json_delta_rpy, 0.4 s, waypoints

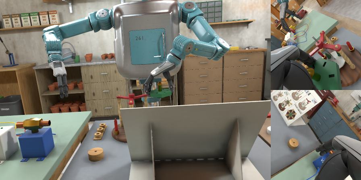R 458 -379 243, 0 0 -100, 93 37 0, 96, tips 15 -12 123, 21 106 124, 4 106 125. L 433 41 211, -1 -1 -100, -7 100 -1, 89, tips 15 5 124, 21 -100 126, 4 -98 125. Base. Camera 1400 2 469, -97 -7 -25, -5 100 -8

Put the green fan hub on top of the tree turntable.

{"right": {"position": {"x": 0.5, "y": -0.2, "z": -0.3}, "thumb": {"thumb_x": 0.0, "thumb_y": -0.1, "thumb_z": 0.0}, "index": {"index_x": 0.0, "index_y": 0.1, "index_z": 0.4}, "middle": {"middle_x": 0.1, "middle_y": -0.8, "middle_z": -0.2}}, "left": {"position": {"x": -25.8, "y": -81.4, "z": 60.0}, "rotation": {"roll": 0.6, "pitch": -0.6, "yaw": 2.1}, "grip": 0.77, "thumb": {"thumb_x": 1.1, "thumb_y": -20.8, "thumb_z": 2.0}, "index": {"index_x": 0.1, "index_y": 9.8, "index_z": 1.5}, "middle": {"middle_x": 0.1, "middle_y": 3.7, "middle_z": 0.1}}, "base": {"forward": -0.1, "left": 0.0, "turn_left": 0.0}}
